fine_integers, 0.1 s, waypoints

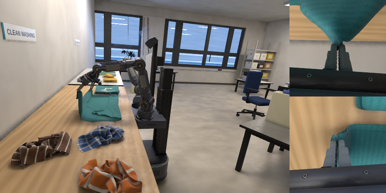R 568 -272 887, 32 1 -95, -95 0 -32, 3. L 608 211 991, 64 -9 -77, 14 99 0, 3. Base. Camera 376 1491 1318, -21 -94 -28, -98 20 7
56818,-27178,88701,-20508,20391,-3288,348,60828,21131,99132,1733,24383,-618,325,0,0,0

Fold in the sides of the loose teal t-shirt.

55498,-27155,89212,-20290,20155,-3746,610,58128,21220,100352,1099,24176,-353,0,-70,-2,1
